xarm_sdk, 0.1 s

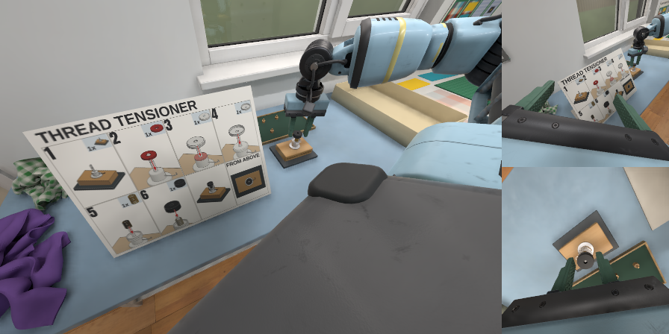R 424 -460 857, -1 0 -100, 67 74 -1, 39. L 422 147 1109, 59 -76 -28, -79 -47 -38, 110. Base. Head -42 50. Camera 202 -52 1202, 48 -43 -77, -67 -74 0
right.set_servo_cartesian([424.2, -459.9, 856.7, -179.5, -0.4, 138.2])
right.set_gripper_position(302)
left.set_servo_cartesian([421.6, 146.7, 1108.7, -126.0, -61.7, -109.9])
left.set_gripper_position(850)
base.move(0.0, 0.0, 0.0)
head.move(-42.1, 49.9)

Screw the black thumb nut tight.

right.set_servo_cartesian([424.2, -459.8, 856.5, -179.6, -0.4, 164.1])
left.set_servo_cartesian([421.6, 146.8, 1108.7, -126.0, -61.7, -109.9])
head.move(-41.9, 49.9)
